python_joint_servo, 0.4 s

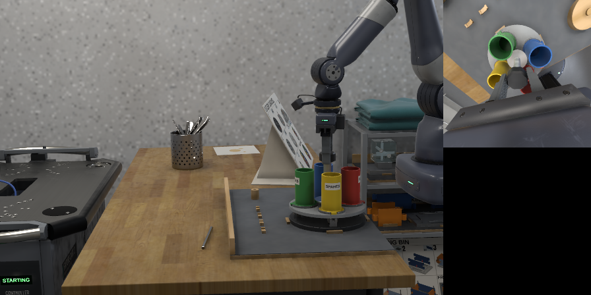R joints -10 24 112 0 44 28, 390 60 183, 0 0 -100, -31 -95 0, 41. Torso joints 520. Base. Camera 752 1704 534, -5 -98 -19, -100 6 -3
arm.servo_j([-0.179, 0.424, 1.947, 0.002, 0.771, 0.496])
arm.gripper.move(0.041)
torso.move(0.520)
base.move(0.000, 0.000, 0.000)

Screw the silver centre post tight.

arm.servo_j([-0.180, 0.424, 1.950, 0.002, 0.768, 1.133])
arm.gripper.move(0.038)
